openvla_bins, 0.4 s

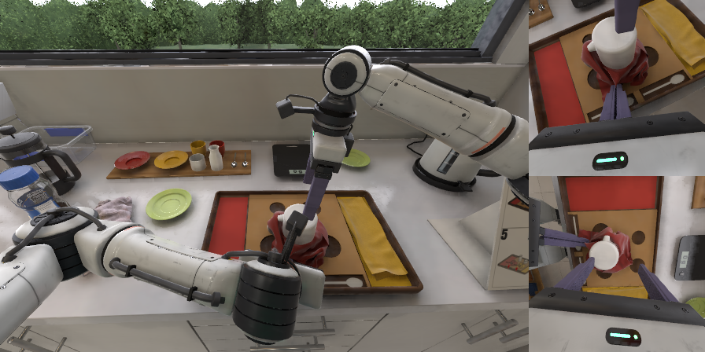R 101 44 470, -8 77 63, 17 -62 77, 104. L 48 195 456, 17 28 95, 96 18 -23, 2. Base. Head -3 39. Camera 470, 0 -78 -63

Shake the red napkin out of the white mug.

116 144 117 127 171 146 207 128 128 128 135 130 128 0 128 128 128 128 128
